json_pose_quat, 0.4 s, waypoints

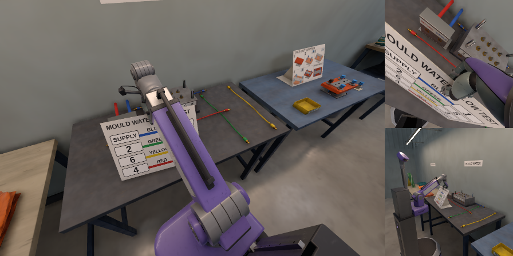R 506 -5 233, -48 16 -86, 83 -23 -51, 0, tips 16 36 124, 21 50 119, 5 52 121, -9 32 74, -19 32 71. Base. Camera 17 124 703, 53 -40 -75, -60 -80 0
{"arm": {"position": [0.506, -0.005, 0.233], "rotation": [0.218, -0.771, -0.579, 0.148], "gripper": 0.000, "thumb": [0.016, 0.036, 0.124], "index": [0.021, 0.050, 0.119], "middle": [0.005, 0.052, 0.121], "ring": [-0.009, 0.032, 0.074], "little": [-0.019, 0.032, 0.071]}, "base": [0.000, 0.000, 0.000]}

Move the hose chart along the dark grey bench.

{"arm": {"position": [0.506, -0.005, 0.261], "rotation": [0.215, -0.775, -0.577, 0.143], "thumb": [0.016, 0.062, 0.112], "index": [0.020, 0.041, 0.115], "middle": [0.005, 0.051, 0.121], "ring": [-0.009, 0.031, 0.079], "little": [-0.018, 0.032, 0.071]}}
